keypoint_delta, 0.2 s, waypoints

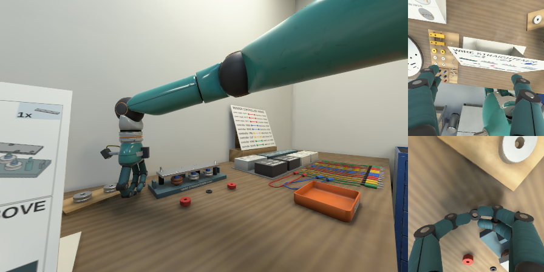R -200 178 381, 2 100 1, -6 -1 100, 10, tips 0 -17 130, 12 11 131, -12 9 130. L -464 -177 8, 0 100 0, 75 0 66, 126, tips 0 75 145, 12 -74 147, -12 -74 147. Base. Head -41 2. Camera 200, 0 4 100, 100 0 0

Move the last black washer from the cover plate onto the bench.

R500519500499500509501500491t500503498i500497499m500498499 L500500500 B500500500 E501500
